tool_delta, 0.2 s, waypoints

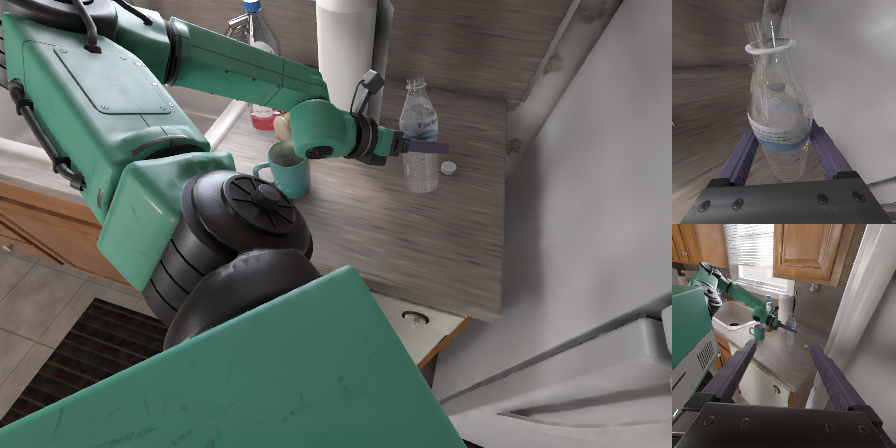R 270 176 -22, -35 19 92, 94 1 35, 80. L 163 404 454, 84 41 35, 51 -40 -76, 61. Camera 541, 0 82 57, 100 0 0

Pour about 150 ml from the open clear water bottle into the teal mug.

R500499499500500500500 L475496461494498491490
